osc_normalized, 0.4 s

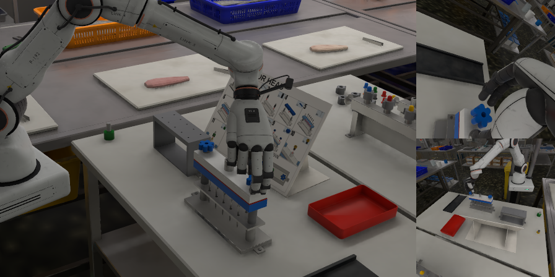R 458 -517 1047, 0 0 -100, -61 -79 0, 58, tips 21 27 177, 34 106 178, 9 106 178, -14 57 94, -30 55 85. Base. Camera -518 -1332 1811, 62 63 -46, 72 -69 4

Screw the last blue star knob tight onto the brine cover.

[-0.002, -0.002, -0.005, 0.001, 0.012, 0.468, 0.15, 0.000, 0.000, 0.000, 0.000, 0.000, 0.000, 0.000, 0.000, 0.000, 0.000, 0.000, 0.000, 0.000, 0.000, 0.000, 0.000, 0.000, 0.000]
